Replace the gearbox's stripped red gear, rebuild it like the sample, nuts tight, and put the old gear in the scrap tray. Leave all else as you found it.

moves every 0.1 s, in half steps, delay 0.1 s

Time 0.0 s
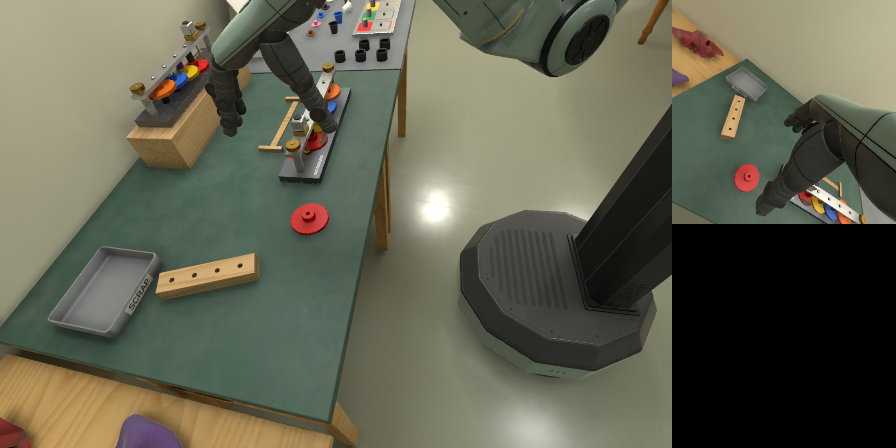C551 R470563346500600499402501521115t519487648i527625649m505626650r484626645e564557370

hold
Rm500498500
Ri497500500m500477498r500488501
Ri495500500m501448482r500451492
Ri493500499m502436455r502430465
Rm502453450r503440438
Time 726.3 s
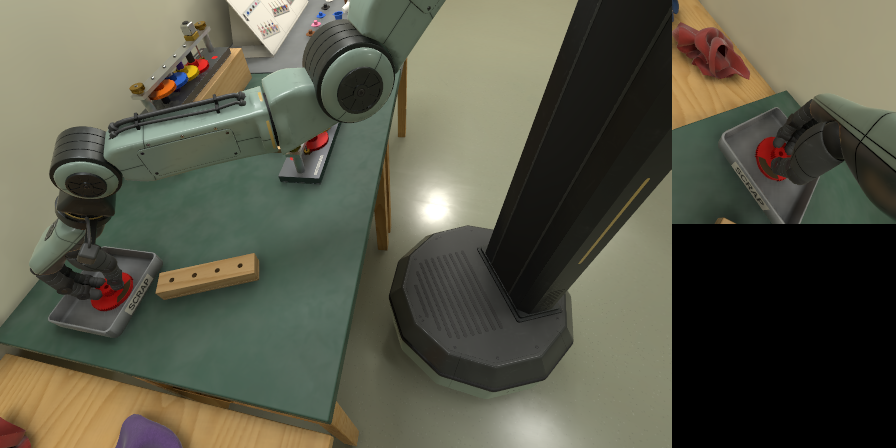C551 R380614320495600499401495484015t520538649i531572650m508572650r487552568e494554355

R500500500
hold
R500500500
hold
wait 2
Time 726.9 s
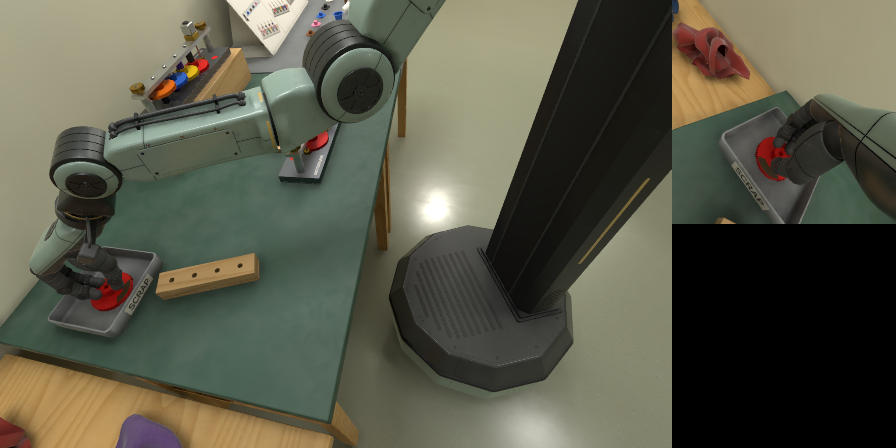C551 R380614320496600499401495484015t520538649i531572650m508572649r487552568e495554355

Rt500506498i499496499m500497499
Rt500501500i500499500m500499500
Rt500499500i500501500m500501500
hold
Rt500499500i500501500m500501500
Ri500501500m500502500
Rt500496500i500505500m500505500
Rt500493500i499509500m500508500r500498505
Rt500495500r500497508
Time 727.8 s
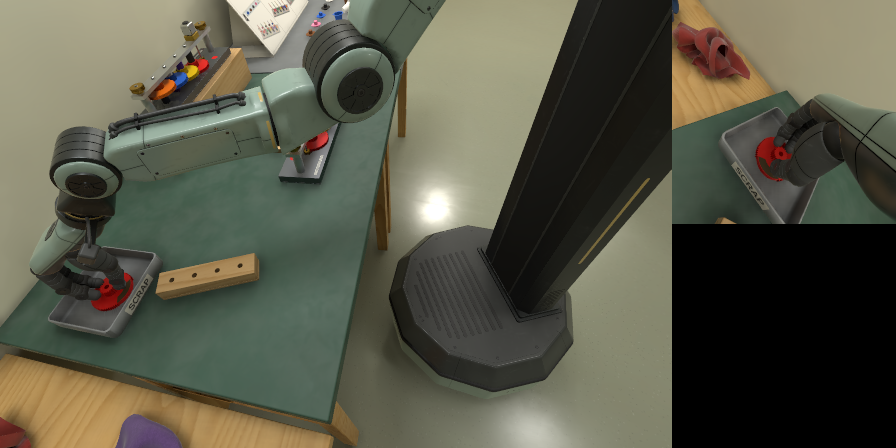C551 R380614320496600499401495484023t519534649i531576650m508577650r487552568e494554355

Rt500498500i500504500m500503500r500497508
Rt500501500r500499506
Ri500499499r500499504
Rr500500503
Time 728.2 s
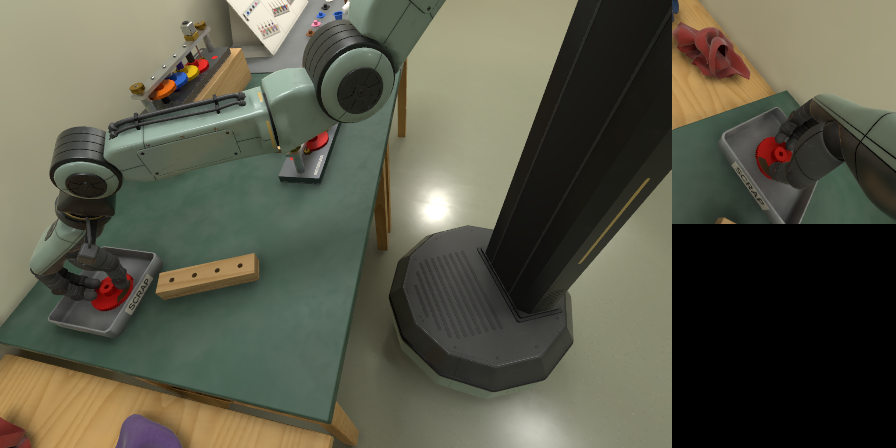C551 R380614320496600499401495484032t519531649i531582650m508581650r487549577e494554355

hold
Rr500500501
hold
Rm501500500
R500496500
R501488498
R503478499t500499500i500501500m500501500
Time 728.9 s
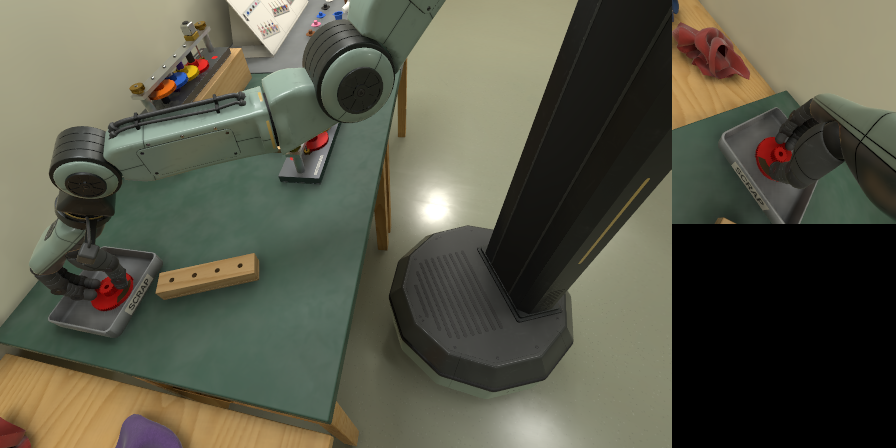C551 R380614320496600499401495484031t519531649i531581650m508581650r487548580e494554355

R504468501
R509458501t500497500i500503500m500503500
R515452503i500503500
R521452504m500502500
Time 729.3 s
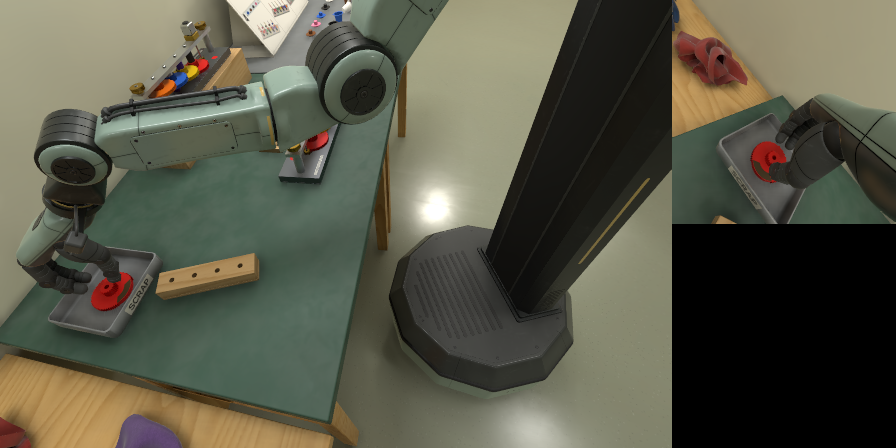C551 R382607320495600499401495484033t519530649i531582650m508583650r487548580e496555355

R531452504t500495500i500505500m500505500
R538456503t500497500i500502500m500502500
R537456505t500495500i500505500m500505500
R538460508t500499500i500501500m500501500
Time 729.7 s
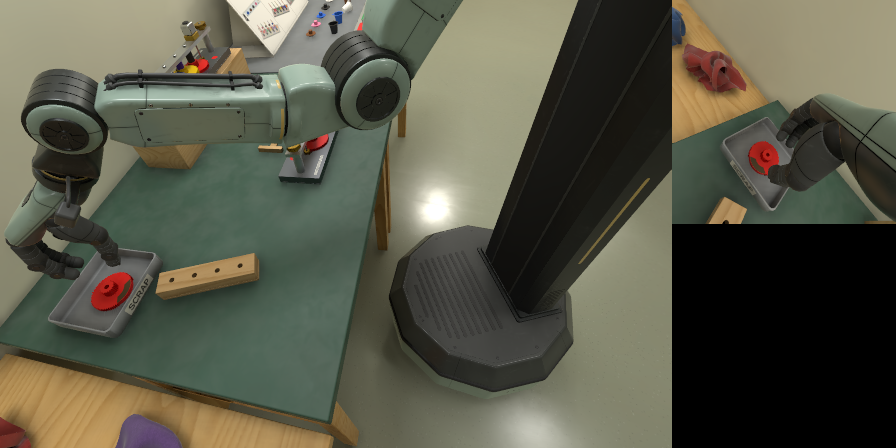C551 R388596321495600499401495484042t519526649i531587650m509587650r487548580e500559356

R538464508t500496500i500504500m500504500
R542468508t500498500i500501500m500501500
R545468508t500495500i500505500m500505500
R549470506t500498500i500501500m500501500
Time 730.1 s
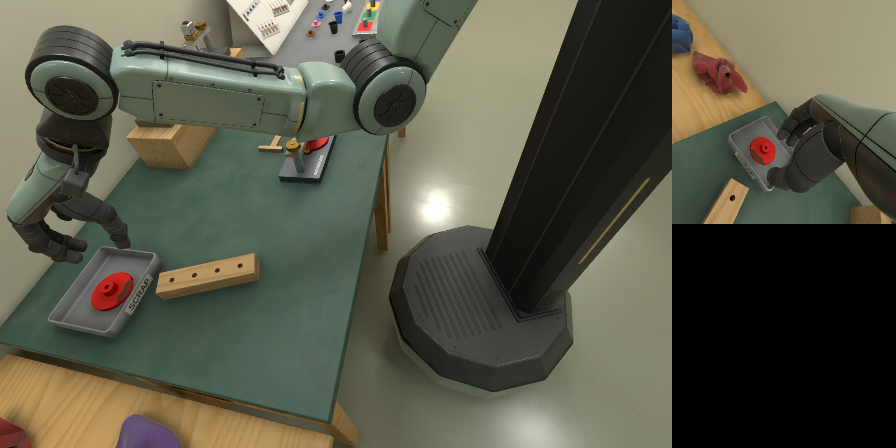C551 R397588323495600499401495484049t519522649i531590650m509590650r487548580e505563357

R550468504t500495500i500504500m500504500
R550470504t500498500i500501500m500501500
R550472504t501495500i500505500m500505500
R549474506t501499500i500502500m500502500
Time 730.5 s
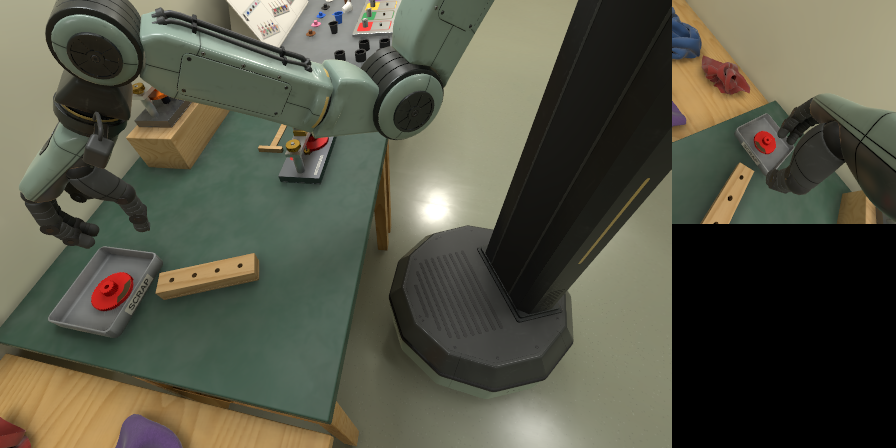C551 R408581324495600499401494484056t519518649i531593650m509594650r487548580e511566358

R549474506t500496500i500505500m500504500
R549474506t500498500i500502500m500501500
R549472506t500495500i500505500m500505500
R546474503t500498500i500501500m500502500
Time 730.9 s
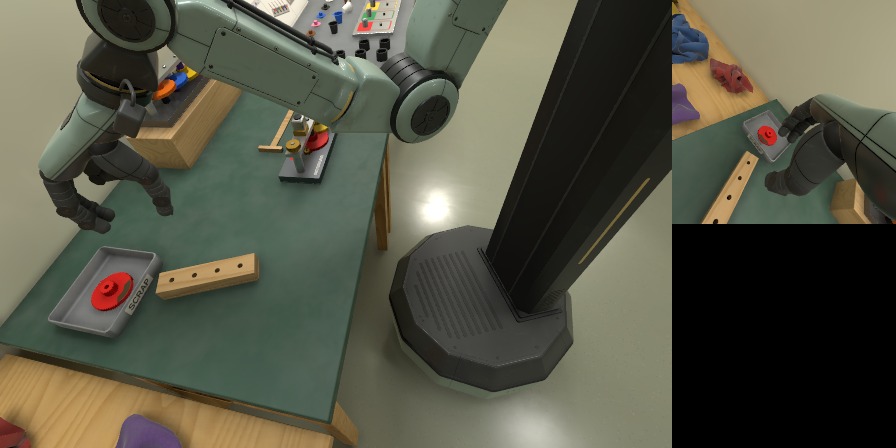C551 R419574325495600499401494484064t519515649i531598650m509597650r487548580e517569359

R539478502t500496500i500504500m499505500
R532484502t500498500i500502500m499502500
R522488503t500495500i500505500m500505500
R513492502t500493500i500507500m500507500
